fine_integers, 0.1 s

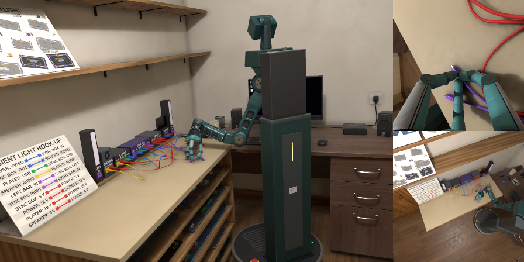R 151 417 837, -51 33 -80, 67 -44 -60, 4, tips 0 -13 152, 10 6 150, -7 4 147. Base. Camera -1474 967 1426, 91 -33 -25, -36 -93 -9
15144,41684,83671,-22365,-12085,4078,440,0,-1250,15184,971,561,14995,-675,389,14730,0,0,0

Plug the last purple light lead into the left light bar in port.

15138,41706,83620,-22375,-12087,4075,19,0,-1070,15200,467,220,14673,193,-92,14139,-1,0,0
